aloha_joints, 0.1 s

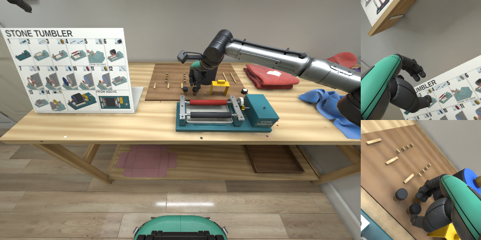R joints 106 31 -90 83 66 -61 43, 674 -66 57, 0 0 -100, 97 26 0, 34, tips 15 22 125, 23 71 126, 7 71 125, -10 40 66, -22 39 59. L joints 147 76 -95 114 64 -73 49, 574 336 352, 48 9 -87, -86 -15 -49, 38, tips 15 -20 125, 24 -73 125, 6 -73 125, -10 -40 66, -21 -39 59. Torso joints 142. Base. Head 0 34. Camera 201 0 373, 65 0 -76, 0 -100 0
[2.557, 1.319, -1.662, 1.990, 1.116, -1.273, 0.856, 0.40, 0.015, -0.020, 0.125, 0.024, -0.073, 0.125, 0.006, -0.073, 0.125, -0.010, -0.040, 0.066, -0.021, -0.039, 0.059, 1.850, 0.543, -1.577, 1.447, 1.155, -1.070, 0.754, 0.35, 0.015, 0.022, 0.125, 0.023, 0.071, 0.126, 0.007, 0.071, 0.125, -0.010, 0.040, 0.066, -0.022, 0.039, 0.059, 0.142, 0.000, 0.000, 0.000, 0.001, 0.600]

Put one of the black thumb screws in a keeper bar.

[2.557, 1.319, -1.662, 1.990, 1.116, -1.273, 0.855, 0.39, 0.015, -0.020, 0.125, 0.024, -0.073, 0.125, 0.006, -0.074, 0.125, -0.010, -0.040, 0.066, -0.021, -0.039, 0.059, 1.835, 0.542, -1.582, 1.446, 1.140, -1.056, 0.760, 0.34, 0.015, 0.024, 0.125, 0.023, 0.069, 0.126, 0.007, 0.070, 0.125, -0.010, 0.041, 0.066, -0.021, 0.039, 0.059, 0.142, 0.000, 0.000, 0.000, 0.001, 0.600]
